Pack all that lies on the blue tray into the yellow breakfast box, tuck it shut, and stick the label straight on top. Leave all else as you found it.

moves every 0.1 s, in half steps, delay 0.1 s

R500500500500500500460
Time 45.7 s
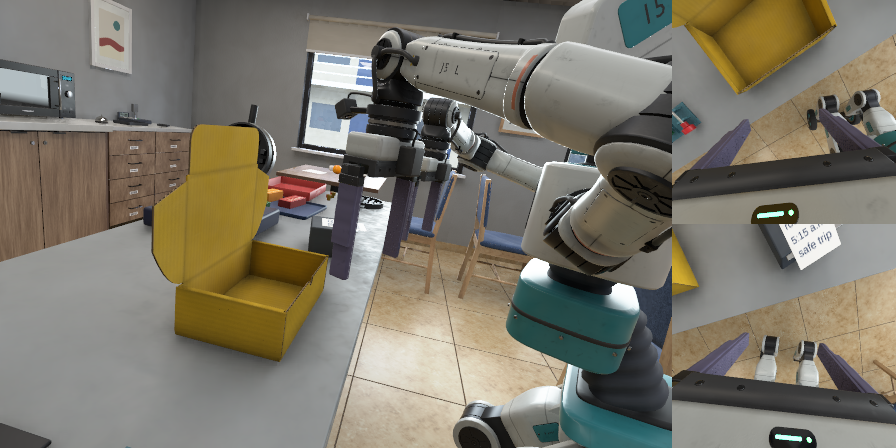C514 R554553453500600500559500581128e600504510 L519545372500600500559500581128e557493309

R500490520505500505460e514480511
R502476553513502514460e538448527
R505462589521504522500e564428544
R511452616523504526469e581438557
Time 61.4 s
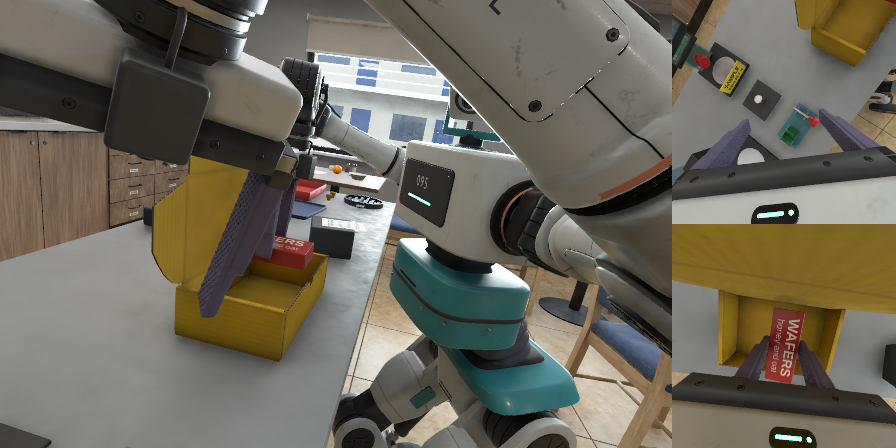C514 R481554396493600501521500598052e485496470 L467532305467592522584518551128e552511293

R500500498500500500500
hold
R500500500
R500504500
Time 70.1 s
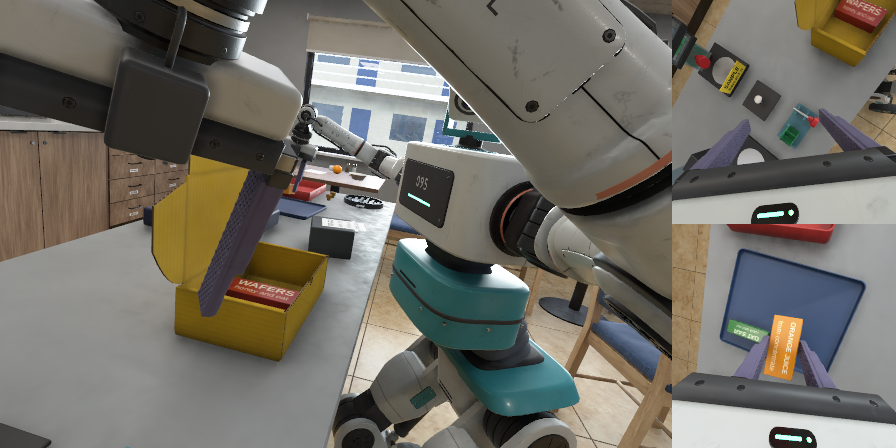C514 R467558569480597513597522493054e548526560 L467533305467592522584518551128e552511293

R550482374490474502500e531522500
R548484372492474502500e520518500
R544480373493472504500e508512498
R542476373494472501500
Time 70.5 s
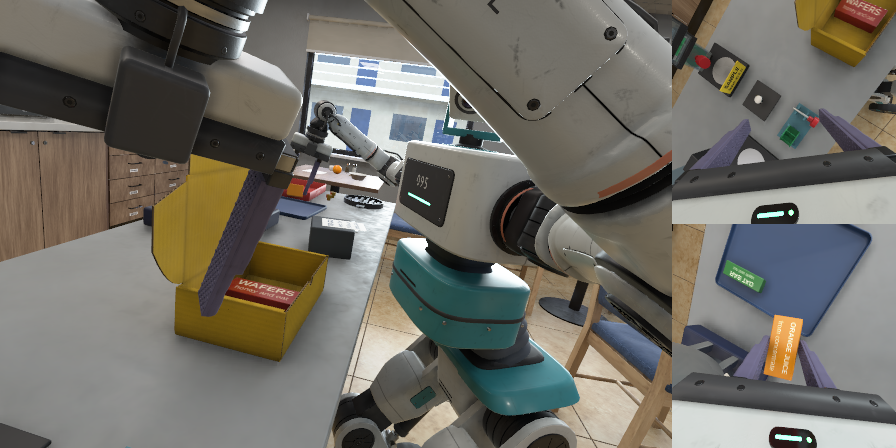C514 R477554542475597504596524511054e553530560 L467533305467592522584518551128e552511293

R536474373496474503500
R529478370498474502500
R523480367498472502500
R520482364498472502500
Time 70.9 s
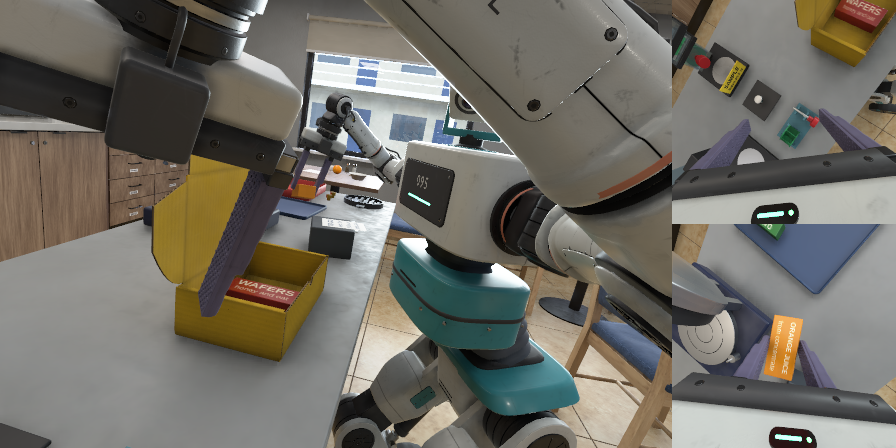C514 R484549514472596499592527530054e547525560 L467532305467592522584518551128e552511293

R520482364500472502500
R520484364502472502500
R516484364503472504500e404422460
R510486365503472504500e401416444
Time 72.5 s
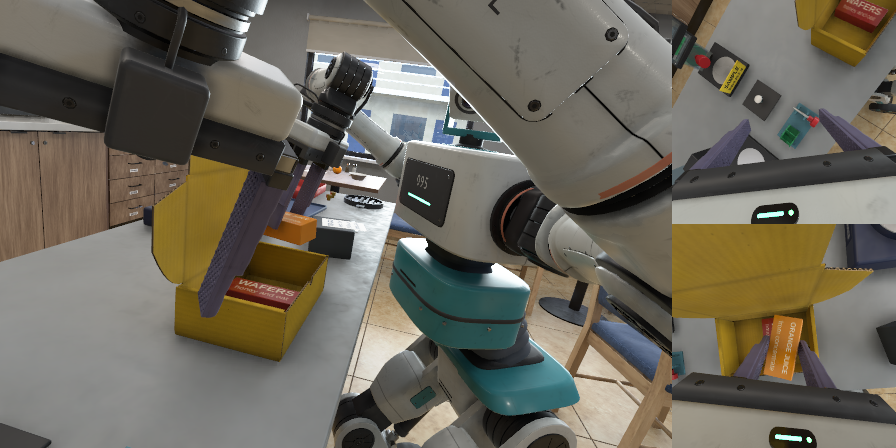C514 R482546400470596501540511591054e490483473 L467532305467592521584518551128e552511293

R474526391512474500500
R478528409512478500500
R483524436508482498500
R491520463506486499500
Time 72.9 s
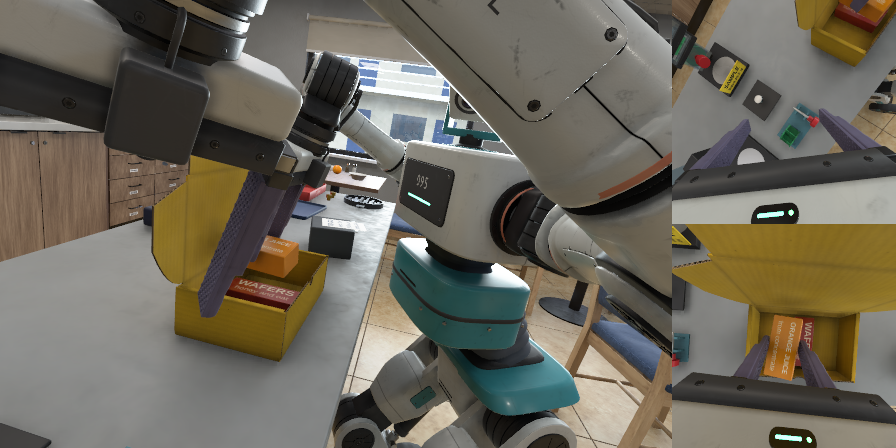C514 R477551380471596505524502597054e494489452 L467533305467592522584518551128e552511293

R495514485504492499500
R499506494
hold
hold
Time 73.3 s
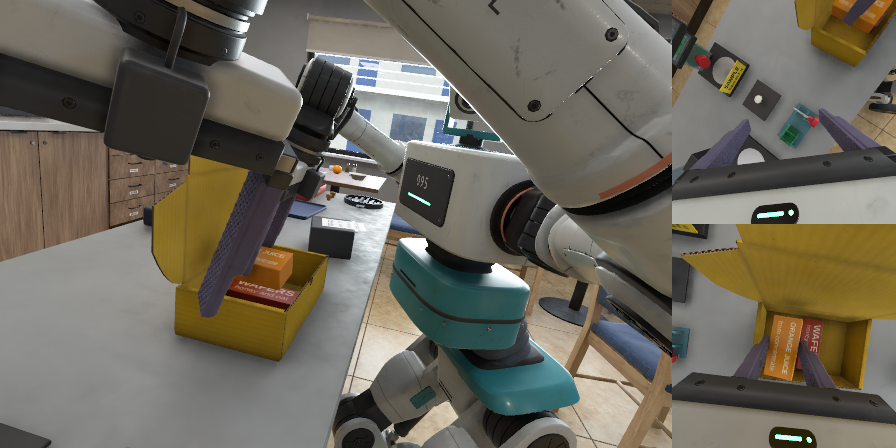C514 R477553378472596506521500598054e494491449 L467532305467592522584518551128e552511293

R497518496494498501500
R493538495488498502500
R491552498486498503500
R493556497488498502500
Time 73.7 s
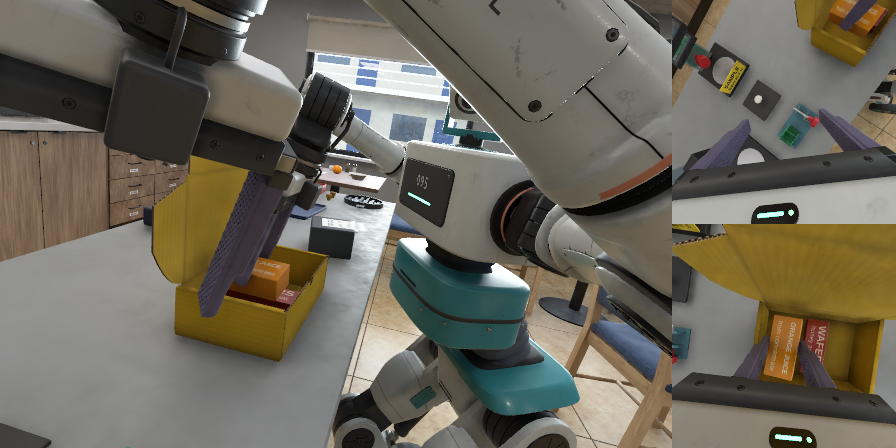C514 R475560378470595499520507598054e491494453 L467532305467592522584518551128e552511293

R495554497
R496548499498500500500
R500542500e495514503
R501536504498500500514e496506503
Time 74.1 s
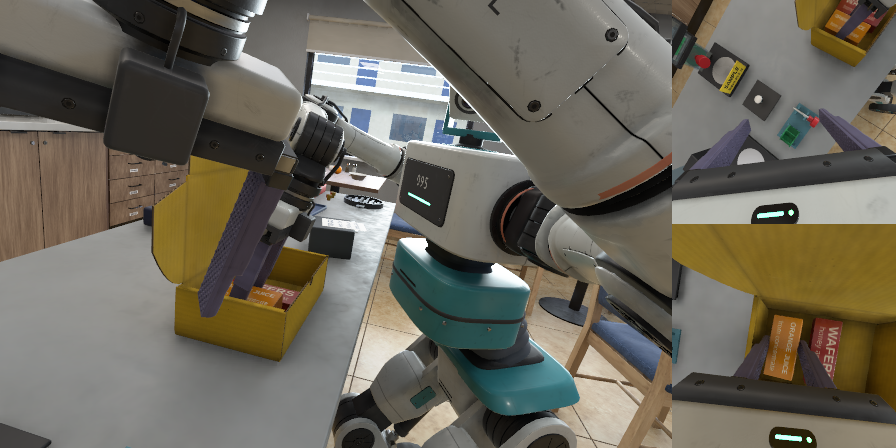C514 R475572377469595496519510598054e489498454 L467533305467592522584518551128e552511293

R500520502500500500507e498504502
R500506500500500500500
hold
hold
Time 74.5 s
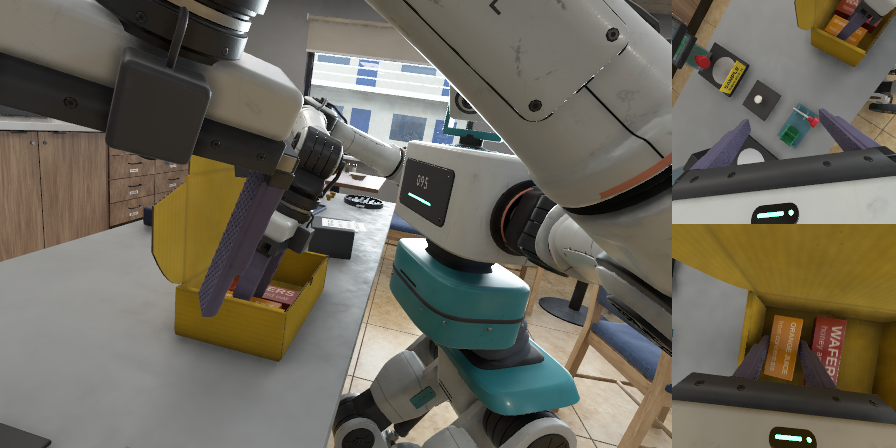C514 R475574378469595496519511598061e488499454 L467533305467592522584518551128e552511293

hold
hold
hold
R501466504
R500428508
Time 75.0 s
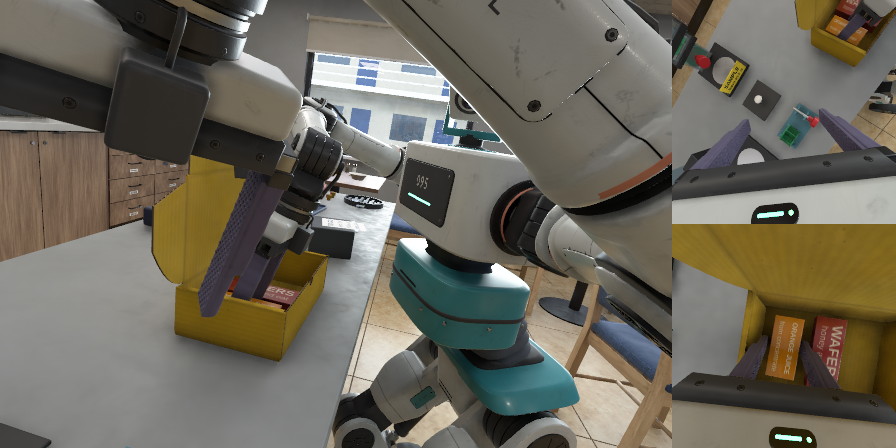C514 R475572378469595496519510598061e489498455 L467533305467592522584518551128e552511293

R502398520
R505392538
R509412576502502498500
R512442610
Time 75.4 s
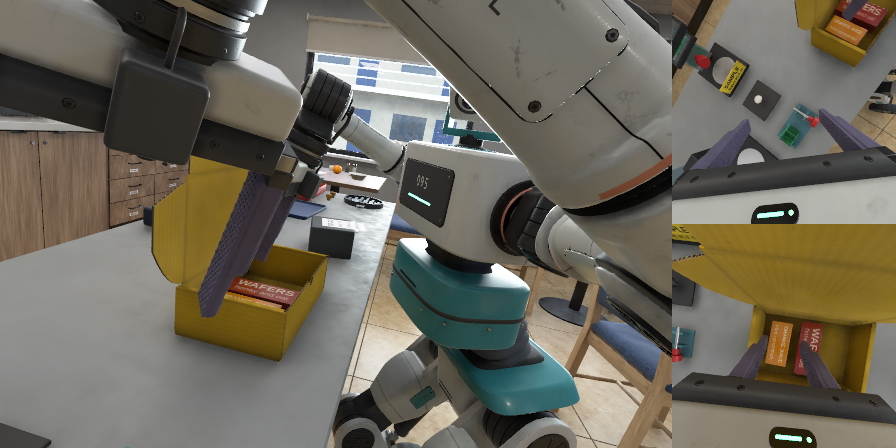C514 R476550387470595496519511598061e490487465 L467533305467592522584518551128e552511293

R509462629504502497500
R508474633
R508486635504502497500
R509494637504502497500e517504625
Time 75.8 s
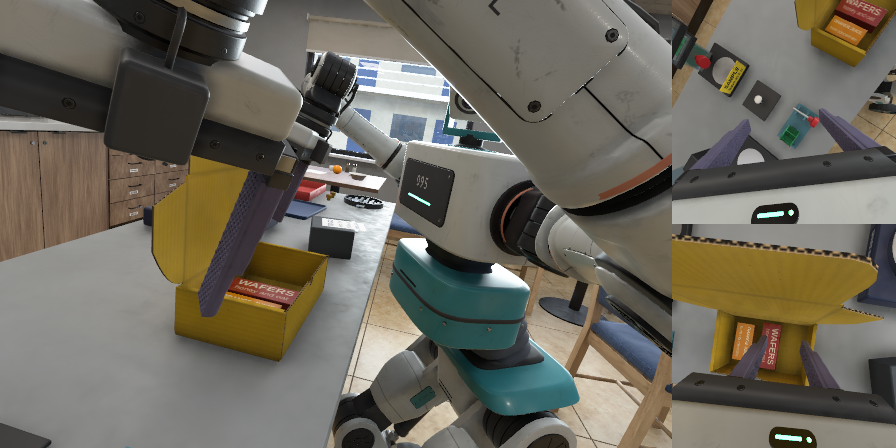C514 R477544415470595497520510597061e489485492 L467533305467592522584518551128e552511293

R511498638e527510627
R513502640504502499500e537520627
R513508640506504499500
R511514640506504501500
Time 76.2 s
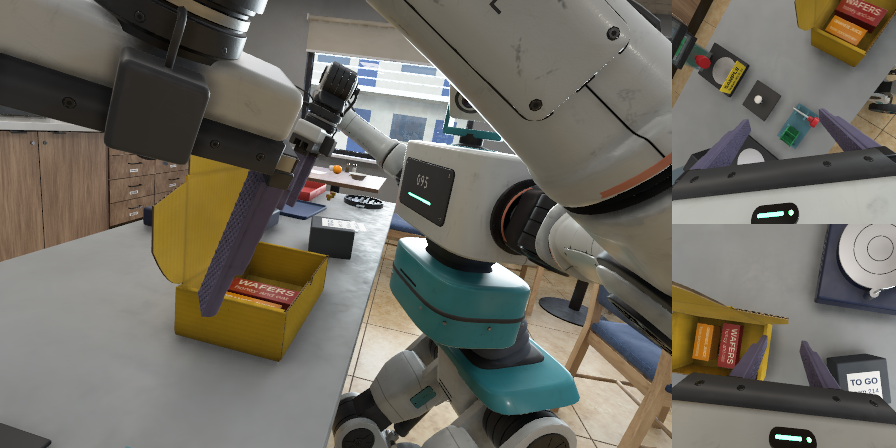C514 R480544445470595499522508597061e497490521 L467532305467592522584518551128e552511293

R509516639506502501500
R505518640506502501500
R501520638
R499520639506502501500
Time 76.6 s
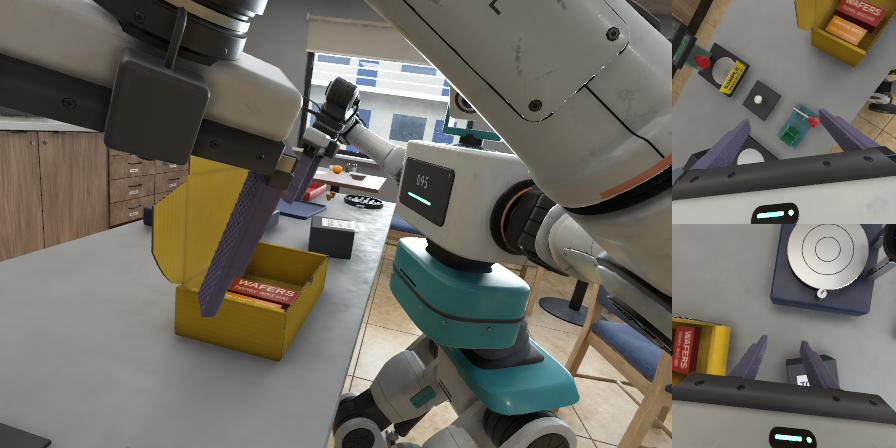C514 R481547475469595501522506597061e514504546 L467533305467592522584518551128e552511293

R497522641507502503500
R495522642507504503500
R491520642507504505500
R487520641507502505500e607568524
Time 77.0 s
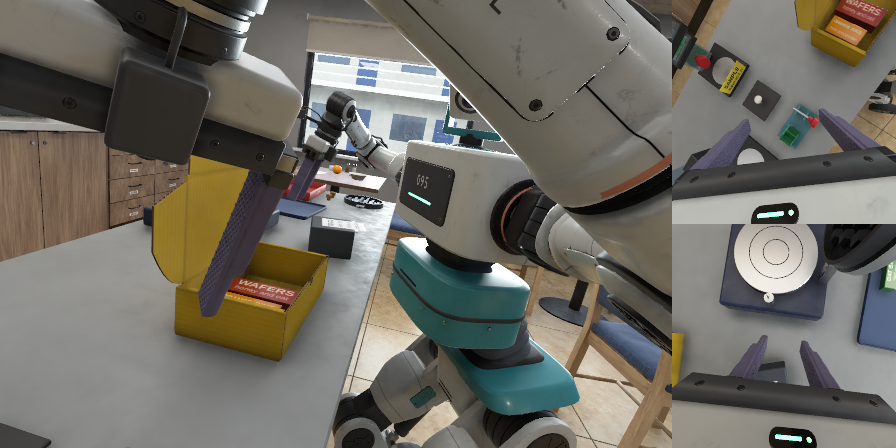C514 R479551506466594505524504597061e540520559 L467532305467592522584518551128e552511293

R485522640507502505500e589562509
R481522638507504507500
R473520634508504509500
R467520631510502508500
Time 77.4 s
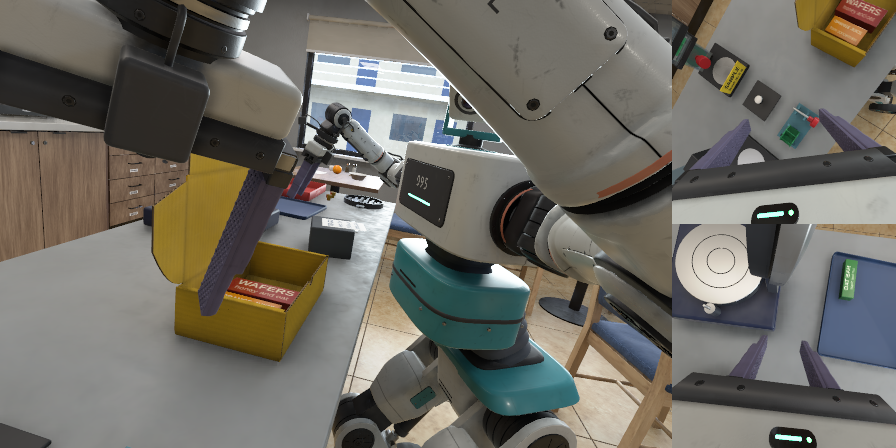C514 R475556535462592508525502597061e558531560 L467532305467592522584518551128e552511293

R454518629510502510500e528514497
R442516630510504510500e508510498
R426510621511504514500e486494501
R415506607513504516500e476488503
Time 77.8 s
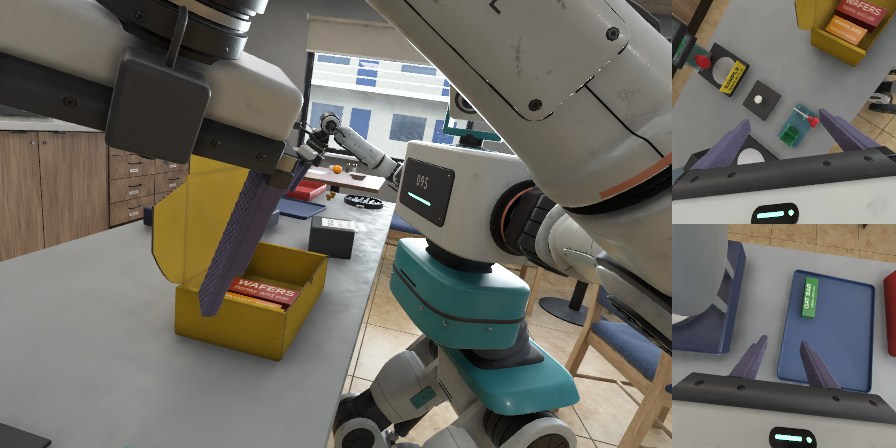C514 R462559562455588514527498596061e560533560 L467532305467592522584518551128e552511293

R412506581513504514500
R416506551511502512500
R438510529508502511500
R460512516506502509500
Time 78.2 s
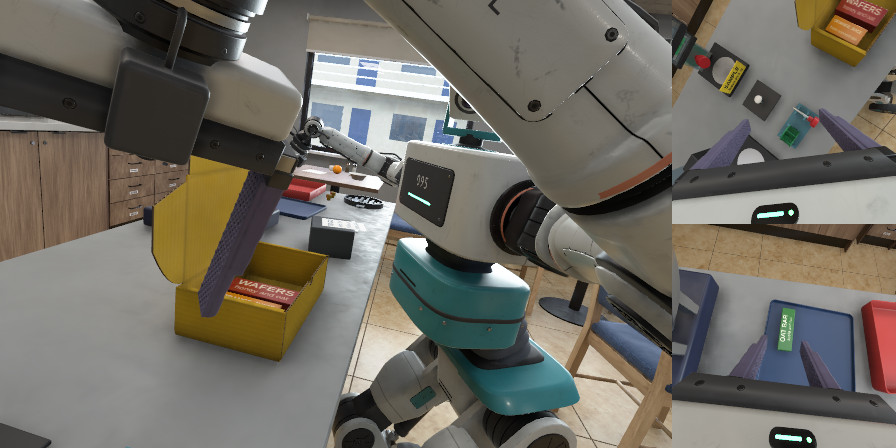C514 R446560574448583520528495596061e552528560 L467533305467592522584518551128e552511293

R481510508
R493504504502500502500
hold
hold
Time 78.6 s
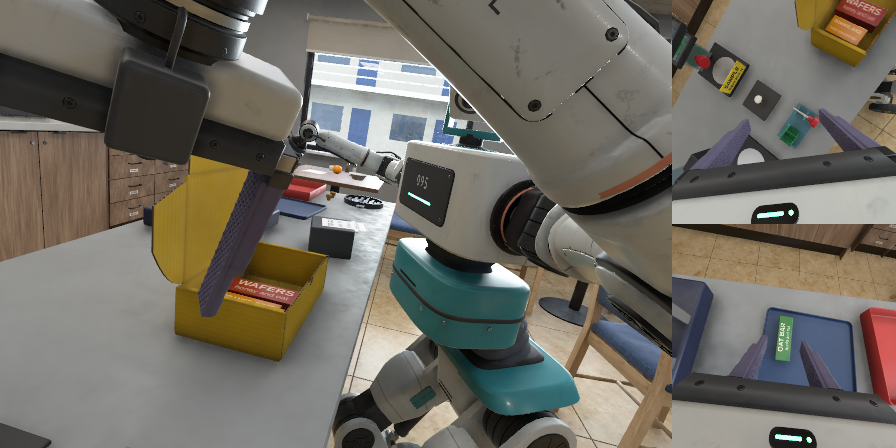C514 R443561575447582522529494596061e551528560 L467532305467592522584518551128e552511293

R493518507498500500500
R483538516496498501500
R473550518496498501500
R471552516
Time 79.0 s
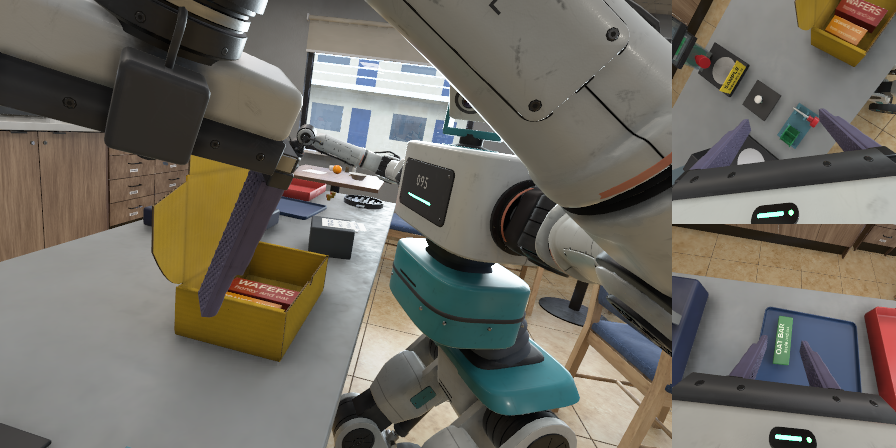C514 R440568577446582519528496596061e550527560 L467532305467592522584518551128e552511293

R472544512498500502500
R477534509
R487518507
hold
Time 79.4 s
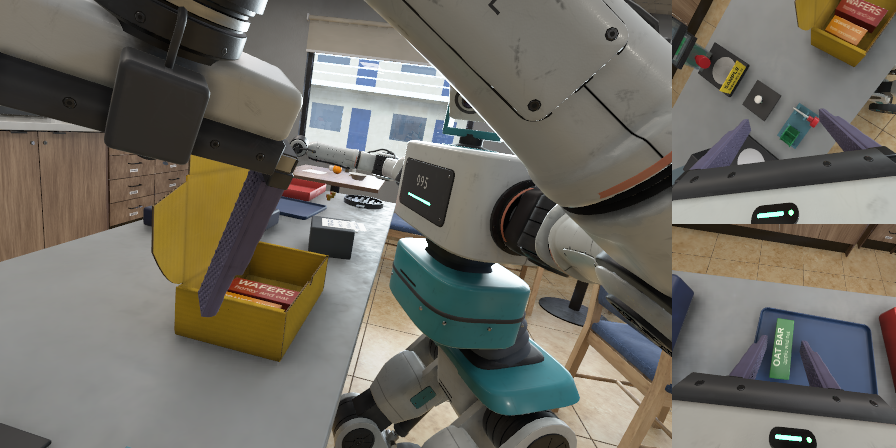C514 R435576579446582519528497596061e547526560 L467532305467592522584518551128e552511293

hold
R500500500500500500466
R500500500
hold
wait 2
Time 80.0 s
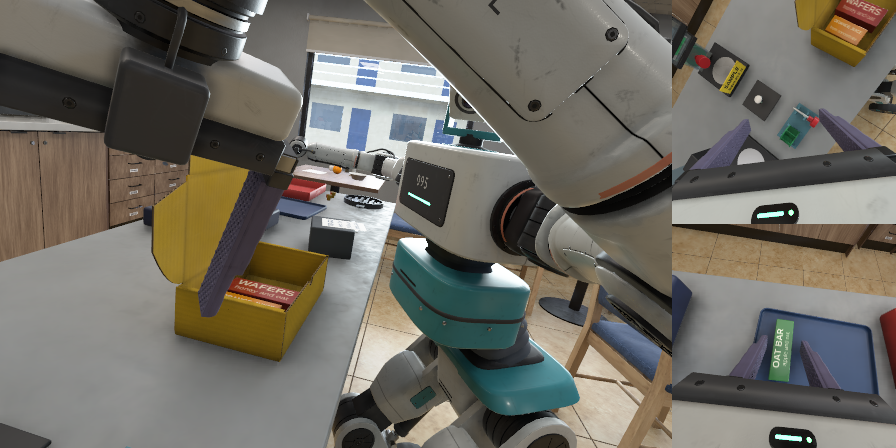C514 R435576579446582519528497596044e547526560 L467532305467592522584518551128e552511293

hold
hold
R500500500500500500491
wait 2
R502468500
R509438496497500496500
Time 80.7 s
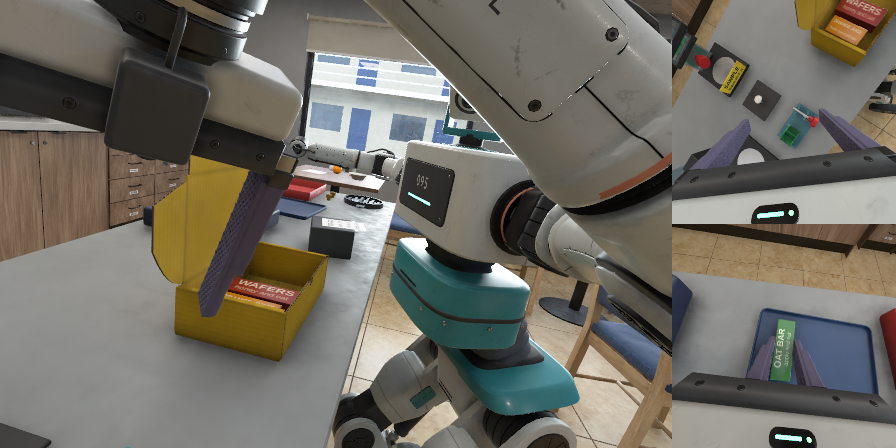C514 R435575579446582519528497596033e547526560 L467532305467592522584518551128e552511293

R548430476492498491500e516510501
R589442454489496488500e541526502
R606456436487496488500e549534500
R603466423487496486500
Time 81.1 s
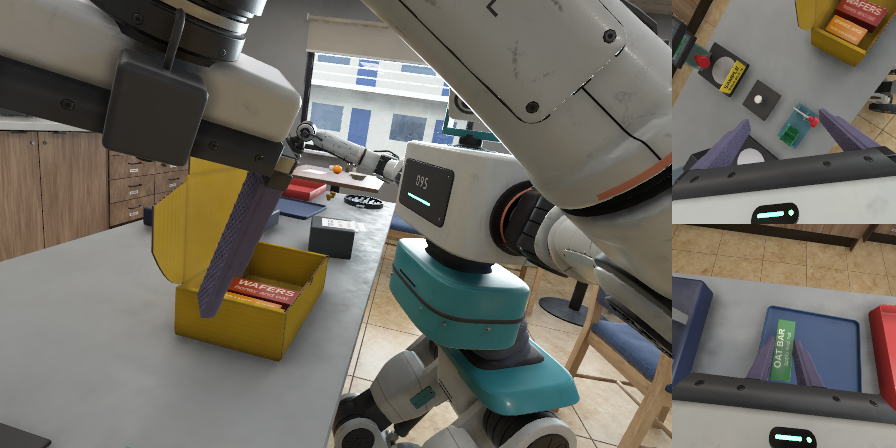C514 R448561573450586513526501596033e554530560 L467532305467592522584518551128e552511293

R593466412489496486500
R583462402489496488500
R575462393490496490500e506508499
R570464388490498492500
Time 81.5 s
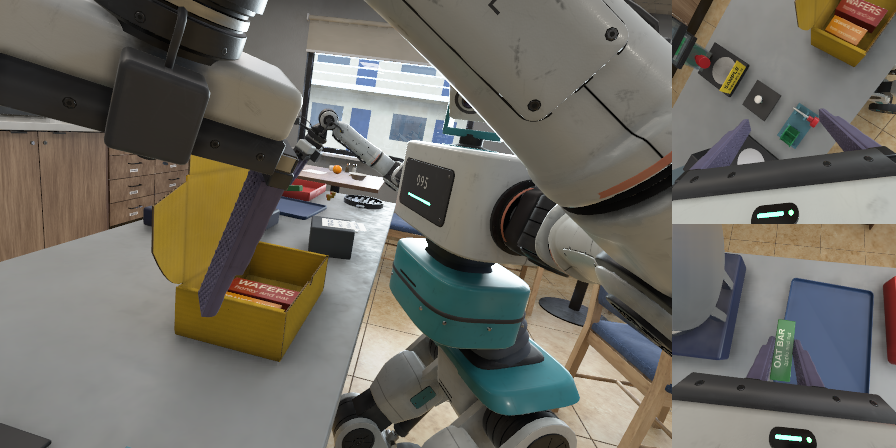C514 R468553553457590506524506597033e559533560 L467532305467592522584518551128e552511293

R562462382493498493500
R555460377493496493500
R547464375
R540468374495496495500
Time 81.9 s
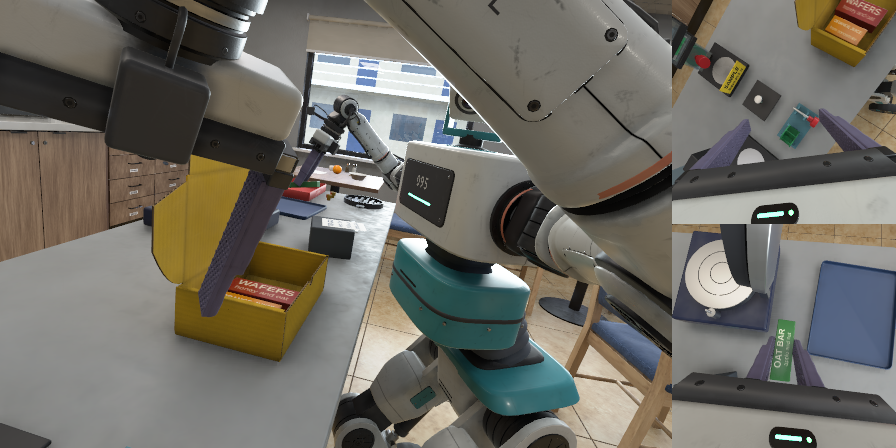C514 R481544528460592501523509597033e554530560 L467532305467592522584518551128e552511293

R534470373
R528472372495498497500
R521474369496498499500
R516478366e394412460
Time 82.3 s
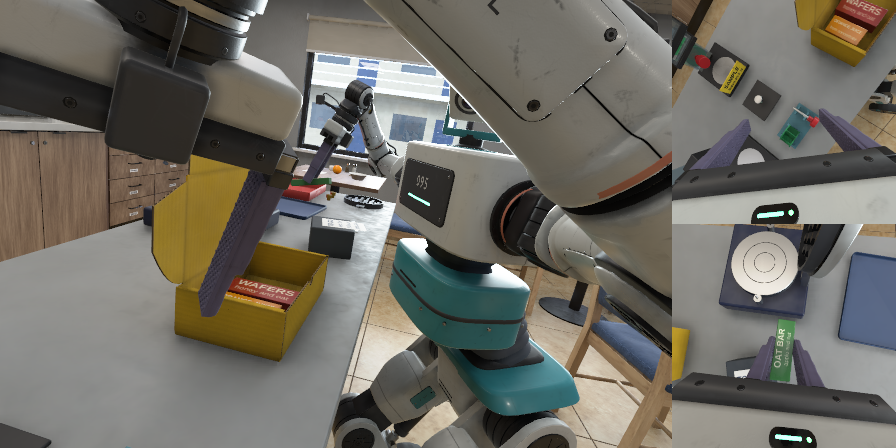C514 R488538501461592499522510597033e535516558 L467532305467592522584518551128e552511293

R510484364498498500500e393402442
R504486365498498502500e395402423
R499492362498498502500e399406402
R497498360501498504500e405412382
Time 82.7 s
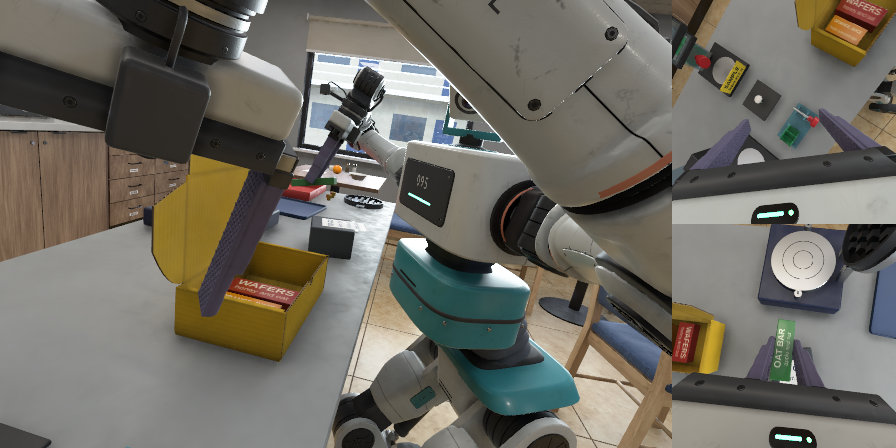C514 R490534473460592500521510597033e512495541 L467532305467592521584518551128e552511293

R493506363501498506500e419424369
R490514365501498506500e434438364
R486520368504500507500e447450358
R484524369506500509500e460462351
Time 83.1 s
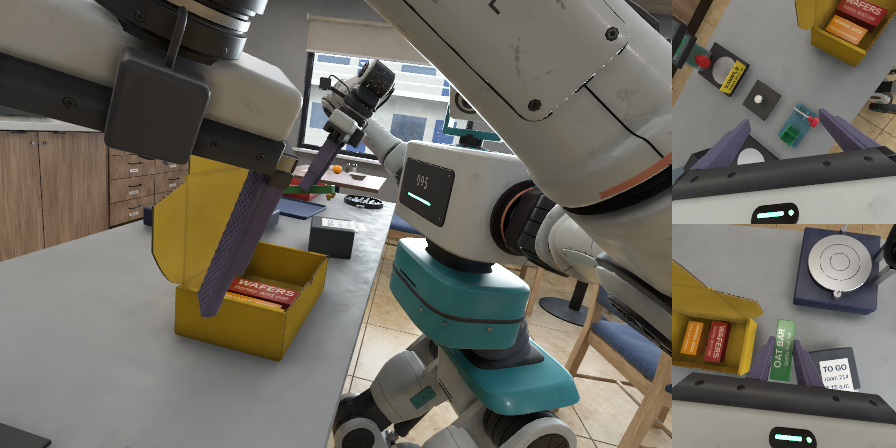C514 R488536444456590503521507598033e497480510 L467532305467592521584518551128e552511293

R483536373506500511500e472476351
R483548383507500513500
R483552405507498513500
R484550430506498511500
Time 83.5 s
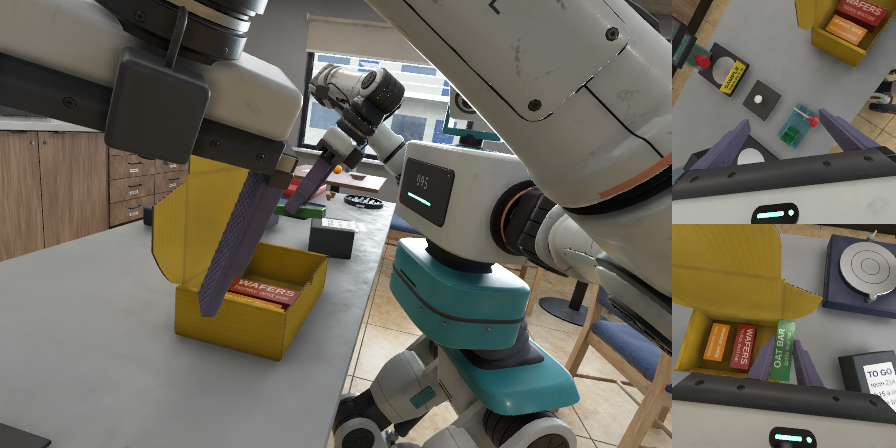C514 R485544418449585509521502598033e493477479 L467532305467592522584518551128e552511293

R489544457504500509500
R496534478503500505500
R498518492
hold
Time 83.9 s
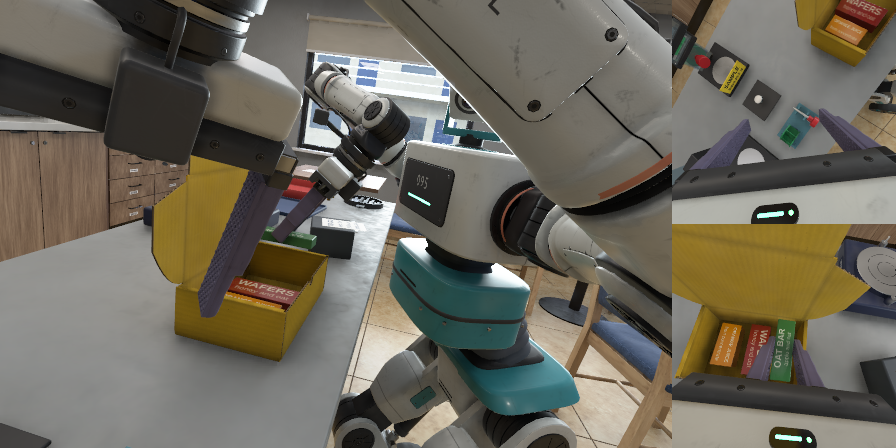C514 R483552411444582512521500598033e493479470 L467532305467592522584518551128e552511293

hold
hold
R498522500
R496546501
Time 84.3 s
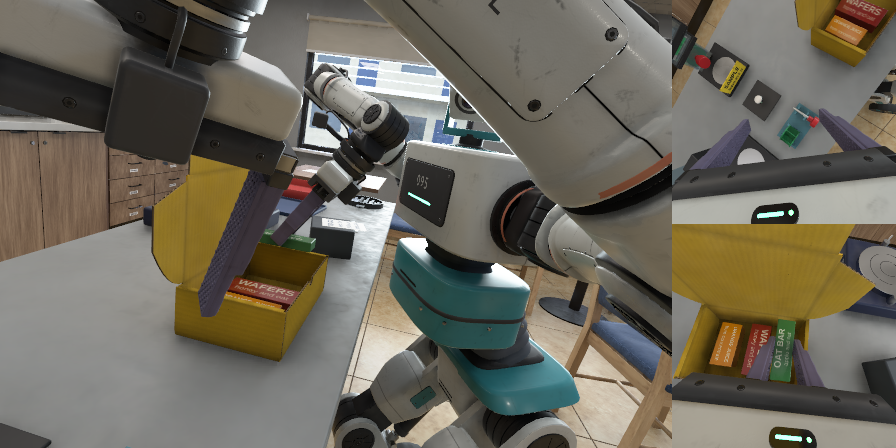C514 R483552411444582512521500598033e492480470 L467532305467592522584518551128e552511293

R494560501
R495564503
R495564505
R496558503
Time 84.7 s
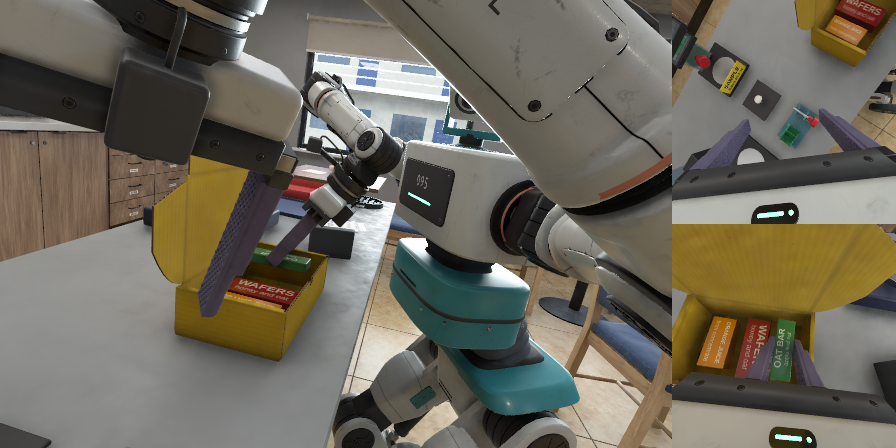C514 R481566411444582512521500598033e489487467 L467532305467592522584518551128e552511293

R498548502
R500540500500500500514
R498524500500500500510
hold
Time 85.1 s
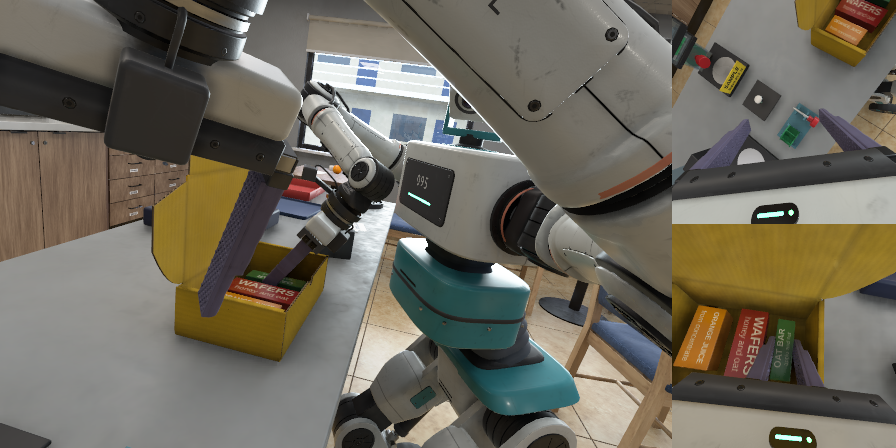C514 R481576412444582512521500598033e488491465 L467532305467592522584518551128e552511293

R500500500
hold
hold
hold
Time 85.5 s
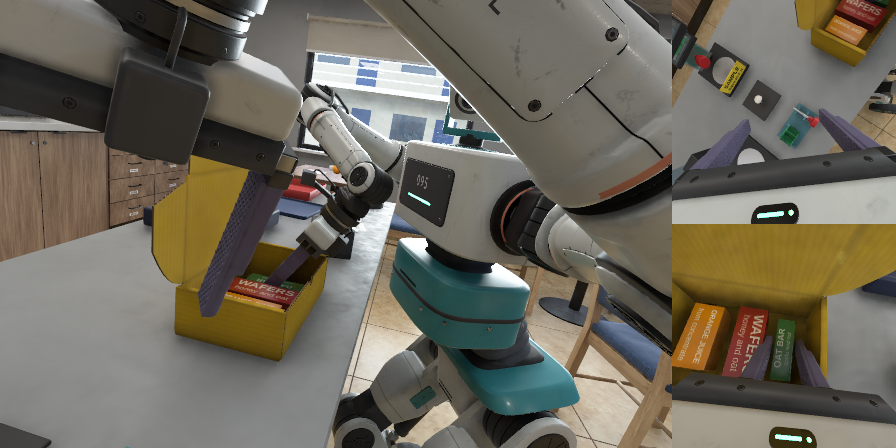C514 R481576412444582512521500598043e488491465 L467532305467592522584518551128e552511293

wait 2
R502460500
R502420500498502500500
R498396492491510494500
R494396481483518485513e514462538
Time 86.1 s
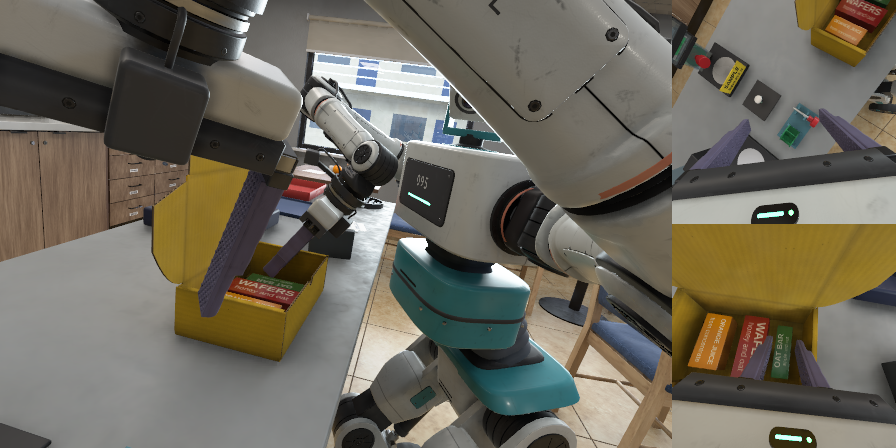C514 R481561411446583511524503597043e490485470 L467532305467592522584518551128e552511293

R495420473475530474500e505482534
R496448468469538469500e495504527
R495472474475534474500e491512518
R495488483483522485500e494508509
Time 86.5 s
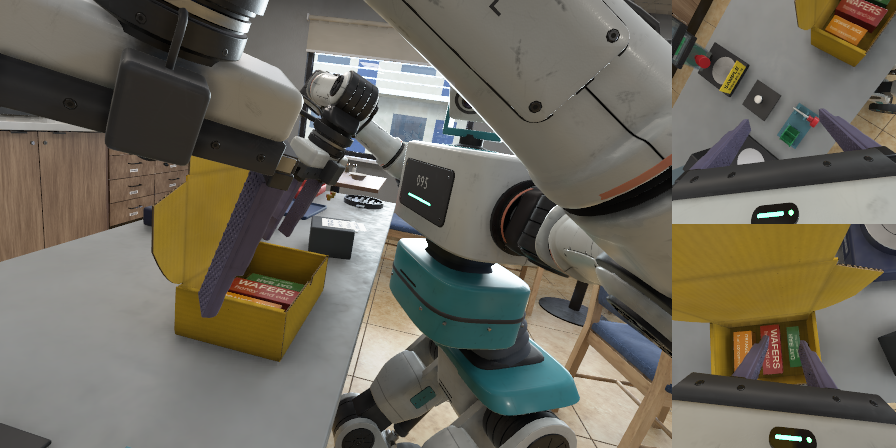C514 R480548405465594505548513587056e490483476 L467533305467592522584518551128e552511293

R498496492493510493500
hold
hold
hold
B498500496
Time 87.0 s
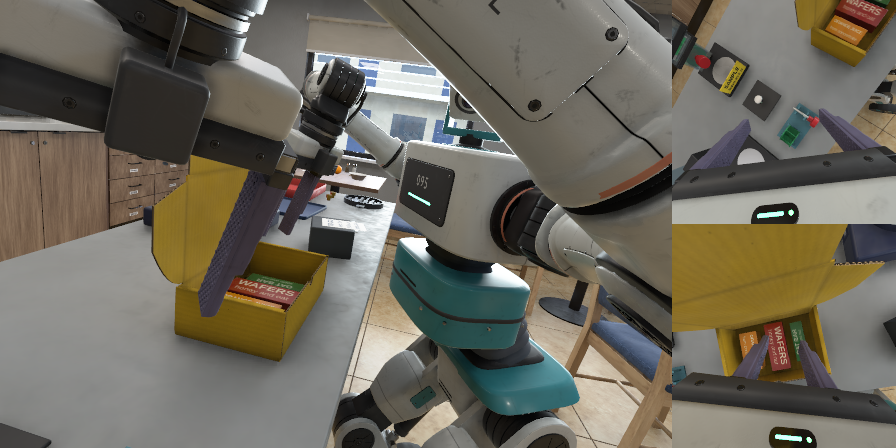C514 R480548404469595503552515584056e489484476 L467532305467592522584518551128e552511293

B492500484
B484500467
R500498502 L501498504 B477501452
L499498504 B472502441
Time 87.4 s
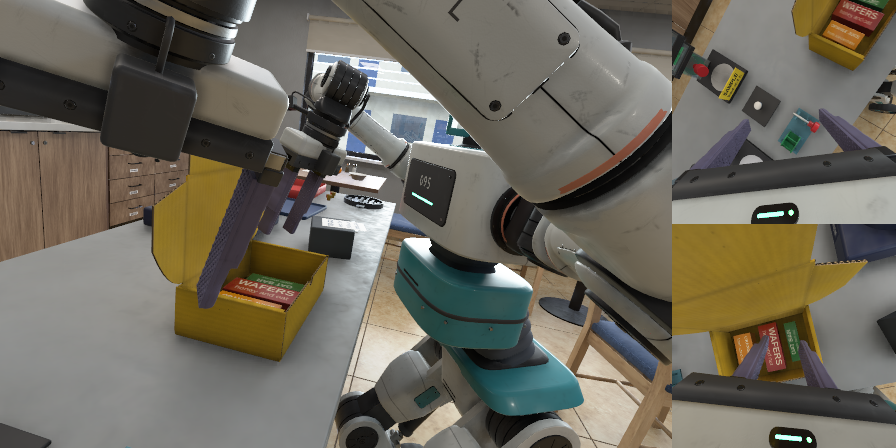C514 R483548412469595505558515580056e500484485 L463533313469592524588518545128e546511297

R500500502 B469502435
L500500500500502500500 B468502434
B470502437
L500500500500500500500 B474501445
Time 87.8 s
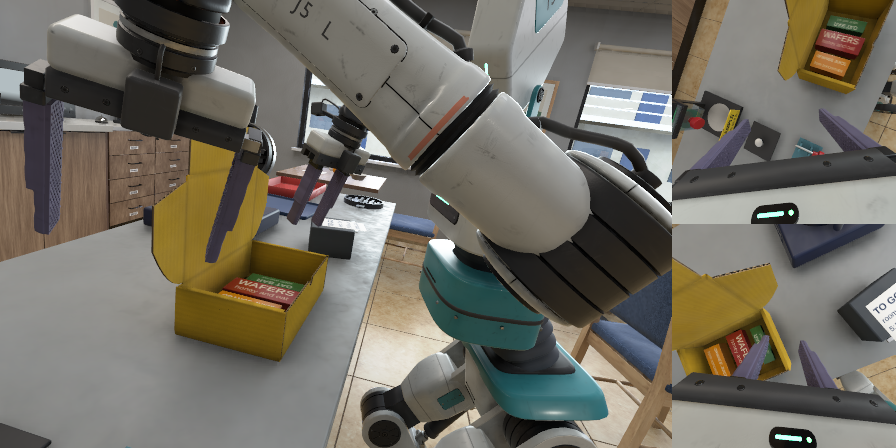C514 R495548433470595511572515568056e527484501 L457532340475592530595518526128e535511308

B480501458
B487500474
R498500498 L499500496 B495500490
R497500496 L499500496
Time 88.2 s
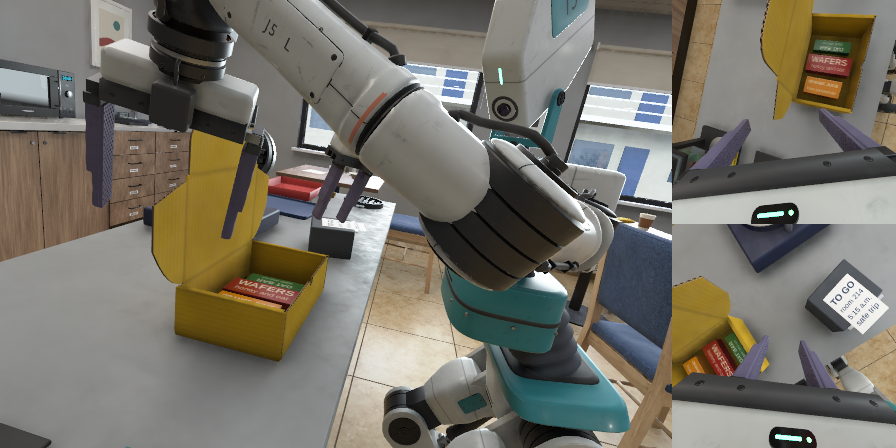C514 R505548443471595514579515559056e540484507 L456532356478592532597518516128e531511313

L499502496
hold
hold
hold
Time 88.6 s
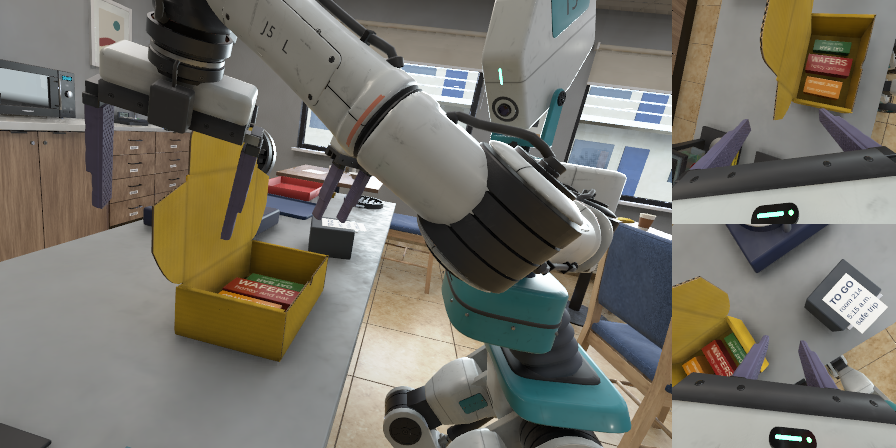C514 R504548442472595514579515559056e539484506 L456533355478592532597518516128e531511313

L500500500
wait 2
R474484505484516503500 L498498500497508496460
R445468511468536504500 L494498501495516493460
R420454520453548501500 L490496502491524487460
R408444520442554495500 L487494498489528486460
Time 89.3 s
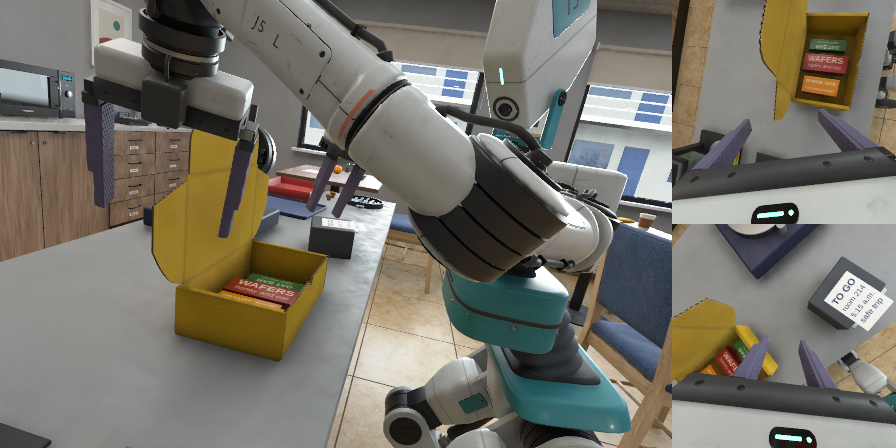C514 R496543444472596504588524541056e541486513 L455532355484594531599514507103e526508319

R410440518436554484500 L490494500489528486464
R417444514436550476500 L492494502491526487500e468462563
R431456501444540472500 L492496502492520489500e481458557
R445468490454528472500 L494494499493516493500e491460547
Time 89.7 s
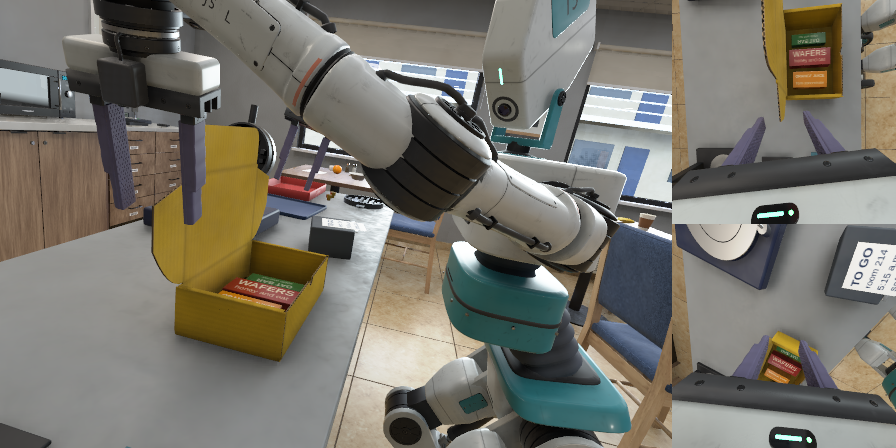C514 R477530447481593469598518493056e539493519 L453531355501596527599503486056e518500333

R464484485467516480500 L497494496495510497500
R481498485481510487500 L497496496498506498500e498482521
R494502491491504494500
hold
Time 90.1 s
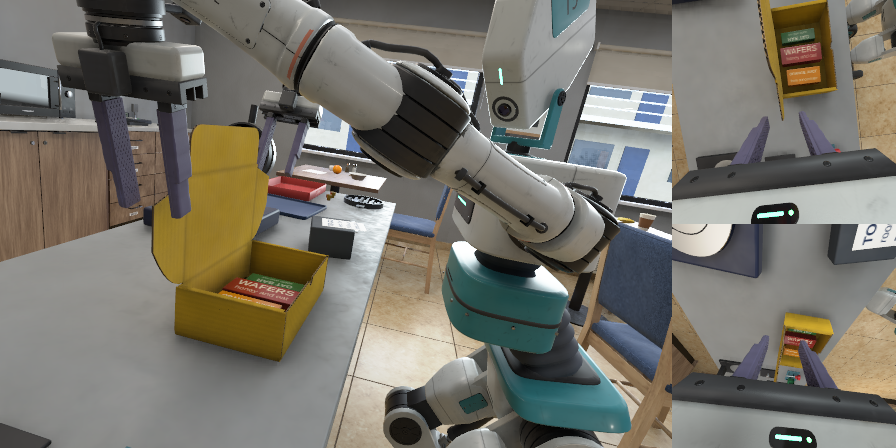C514 R471528444490587451598500479056e536497515 L452530354505597524598500479056e517495338

R500500500
hold
R500504498 L500504500
R498520490 L499518504
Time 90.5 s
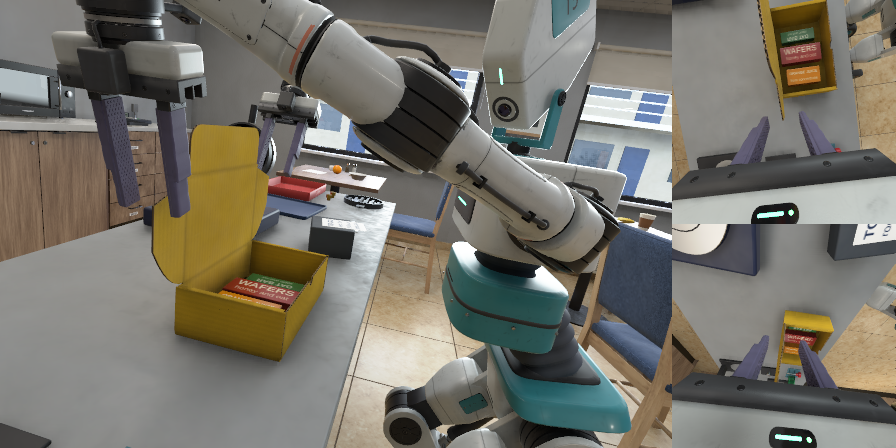C514 R471528444490586451598500480056e536497515 L452530355505597524598500479056e518495337

R497536482 L500534510
R494544479 L500542512
R492540479 L502538512
R495530483 L502528510
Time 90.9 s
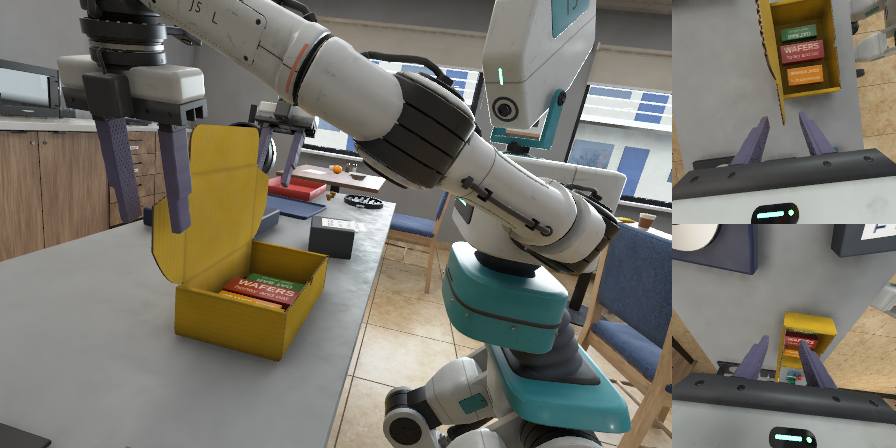C514 R470535441490586451598500480056e535501515 L452537356505597523598500479056e518500332

R498520488 L501518506
R499510496 L500508502
hold
hold
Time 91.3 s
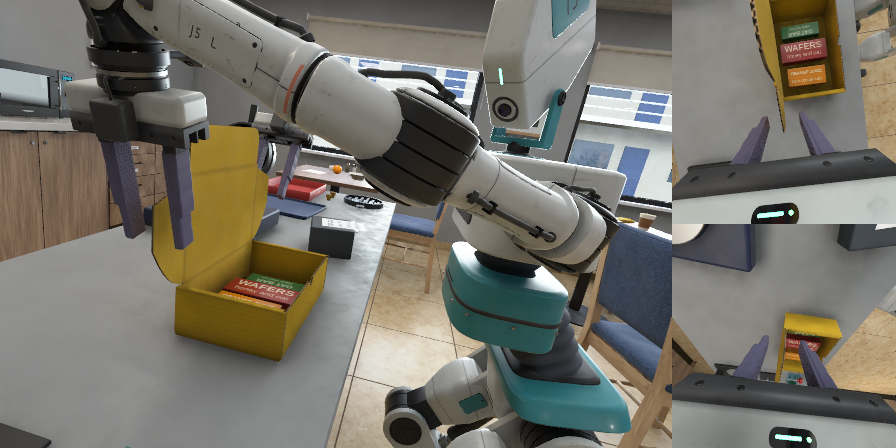C514 R469539439490586451598500480056e534502514 L452540358505597524598500479056e519502331

R500500500500500500460 L500500500500500500460
R500500500500500500460 L500500500500500500460
R500500500500500500460 L500500500500500500460
L500500500500500500460
L500500500500500500476
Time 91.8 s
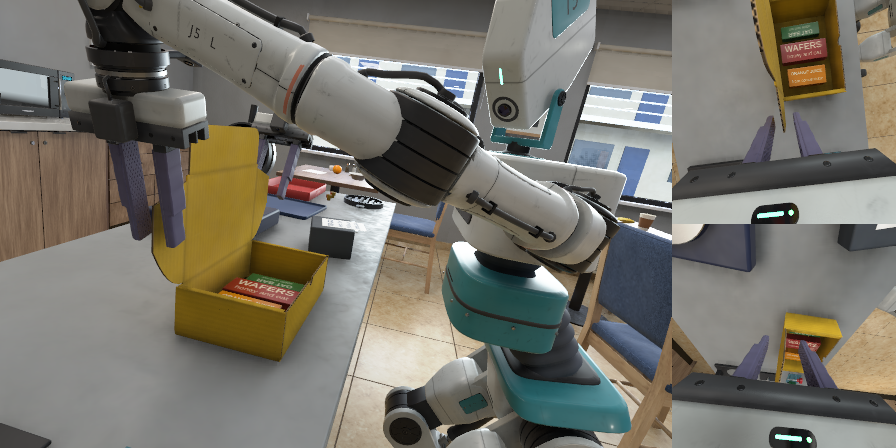C514 R469539439490586451598500480048e534502514 L452540358505597524598500479013e519502331

R500500500500500500463
hold
hold
hold
